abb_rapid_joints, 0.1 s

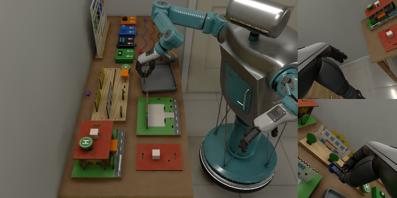R joints 116 43 -87 125 58 -103 99, 550 -190 152, 8 -3 -100, 92 -39 9, 1, tips 15 39 124, 21 54 125, 4 54 125. L joints 48 91 19 125 98 -99 36, 412 390 292, 0 0 -100, -100 0 0, 96, tips 15 12 123, 21 -106 124, 4 -106 125. Torso joints 132. Base. Camera 915 749 981, -27 -66 -70, -92 38 -1
T_ROB_R: MoveAbsJ [115.9,43.3,-86.5,124.8,58.4,-103.1,98.7], vmax, fine, tool0;
T_ROB_R: g_MoveTo 0.8;
T_ROB_R: Set_thumb [15.4,38.5,123.9];
T_ROB_R: Set_index [20.8,54.4,125.0];
T_ROB_R: Set_middle [4.3,54.2,125.3];
T_ROB_L: MoveAbsJ [47.9,91.4,18.8,124.6,98.0,-99.1,35.6], vmax, fine, tool0;
T_ROB_L: g_MoveTo 96.0;
T_ROB_L: Set_thumb [15.2,12.0,123.1];
T_ROB_L: Set_index [21.2,-105.6,124.2];
T_ROB_L: Set_middle [4.1,-106.2,125.3];
Set_torso [131.7];
Set_base [0.0,0.0,0.0];

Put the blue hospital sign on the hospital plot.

T_ROB_R: MoveAbsJ [122.3,36.4,-91.6,129.1,64.9,-105.4,110.7], vmax, fine, tool0;
T_ROB_R: g_MoveTo 0.5;
T_ROB_R: Set_thumb [17.1,53.3,118.3];
T_ROB_R: Set_index [20.2,45.1,121.3];
T_ROB_R: Set_middle [4.5,49.1,122.9];
T_ROB_L: MoveAbsJ [48.1,91.6,18.9,124.5,98.2,-99.1,35.5], vmax, fine, tool0;
Set_torso [130.5];
Set_base [0.1,-0.1,0.0];
